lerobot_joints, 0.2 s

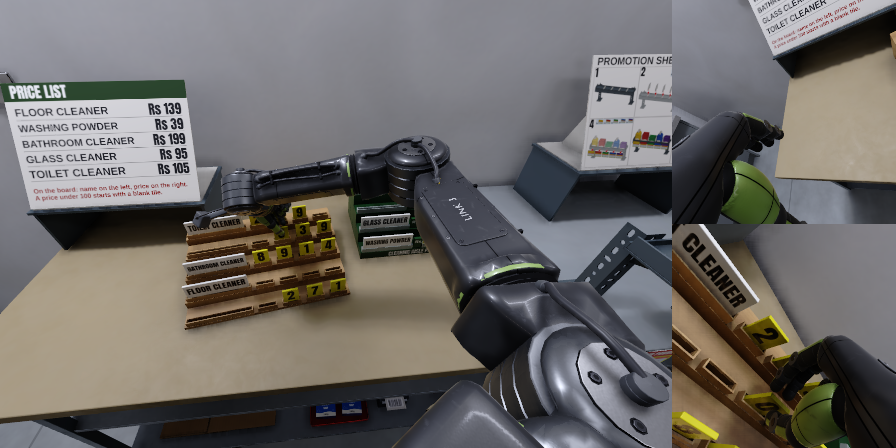R joints 94 32 -104 86 50 -87 74, 598 -239 119, -8 -34 -94, 93 -36 5, 17, tips 15 31 125, 24 63 126, 6 63 126, -10 40 66, -22 39 59. L joints 96 63 -59 115 79 -98 48, 450 277 335, 0 0 -100, -100 0 0, 96, tips 15 12 123, 21 -106 124, 4 -106 125, -13 -107 122, -28 -104 102. Torso joints 410. Base. Head -36 40. Camera 92 -49 568, 62 -45 -64, -59 -81 0
{"right_j1.pos": 93.5, "right_j2.pos": 31.7, "right_j3.pos": -103.6, "right_j4.pos": 85.9, "right_j5.pos": 50.1, "right_j6.pos": -86.8, "right_j7.pos": 74.1, "right_grip.pos": 18, "right_thumb_x.pos": 14.9, "right_thumb_y.pos": 31.1, "right_thumb_z.pos": 124.6, "right_index_x.pos": 24.0, "right_index_y.pos": 63.3, "right_index_z.pos": 125.9, "right_middle_x.pos": 5.9, "right_middle_y.pos": 62.8, "right_middle_z.pos": 125.7, "right_ring_x.pos": -9.9, "right_ring_y.pos": 40.2, "right_ring_z.pos": 65.7, "right_little_x.pos": -21.7, "right_little_y.pos": 38.7, "right_little_z.pos": 59.1, "left_j1.pos": 96.3, "left_j2.pos": 62.8, "left_j3.pos": -59.4, "left_j4.pos": 115.1, "left_j5.pos": 78.8, "left_j6.pos": -98.1, "left_j7.pos": 47.9, "left_grip.pos": 100, "left_thumb_x.pos": 15.1, "left_thumb_y.pos": 12.0, "left_thumb_z.pos": 123.1, "left_index_x.pos": 21.1, "left_index_y.pos": -105.7, "left_index_z.pos": 124.2, "left_middle_x.pos": 4.0, "left_middle_y.pos": -106.2, "left_middle_z.pos": 125.3, "left_ring_x.pos": -12.5, "left_ring_y.pos": -106.9, "left_ring_z.pos": 121.5, "left_little_x.pos": -28.1, "left_little_y.pos": -104.4, "left_little_z.pos": 102.2, "t1.pos": 409.6, "forward.pos": 0.0, "left.pos": 0.0, "turn_left.pos": 0.0, "pan.pos": -35.8, "tilt.pos": 40.0}

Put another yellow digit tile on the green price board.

{"right_j1.pos": 92.9, "right_j2.pos": 31.6, "right_j3.pos": -103.8, "right_j4.pos": 85.8, "right_j5.pos": 49.5, "right_j6.pos": -86.4, "right_j7.pos": 74.6, "right_grip.pos": 10, "right_thumb_x.pos": 14.9, "right_thumb_y.pos": 37.1, "right_thumb_z.pos": 124.6, "right_index_x.pos": 24.0, "right_index_y.pos": 56.3, "right_index_z.pos": 125.9, "right_middle_x.pos": 5.9, "right_middle_y.pos": 56.8, "right_middle_z.pos": 125.7, "right_ring_x.pos": -9.9, "right_ring_y.pos": 40.3, "right_ring_z.pos": 65.1, "right_little_x.pos": -21.5, "right_little_y.pos": 38.7, "right_little_z.pos": 59.1, "left_j1.pos": 96.3, "left_j2.pos": 62.8, "left_j3.pos": -59.4, "left_j4.pos": 115.2, "left_j5.pos": 78.9, "left_j6.pos": -98.1, "left_j7.pos": 48.0, "left_grip.pos": 100, "left_thumb_x.pos": 15.1, "left_thumb_y.pos": 12.0, "left_thumb_z.pos": 123.1, "left_index_x.pos": 21.1, "left_index_y.pos": -105.7, "left_index_z.pos": 124.2, "left_middle_x.pos": 4.0, "left_middle_y.pos": -106.2, "left_middle_z.pos": 125.3, "left_ring_x.pos": -12.5, "left_ring_y.pos": -106.9, "left_ring_z.pos": 121.5, "left_little_x.pos": -28.1, "left_little_y.pos": -104.4, "left_little_z.pos": 102.2, "t1.pos": 409.6, "forward.pos": -0.1, "left.pos": -0.1, "turn_left.pos": 0.0, "pan.pos": -35.8, "tilt.pos": 40.0}
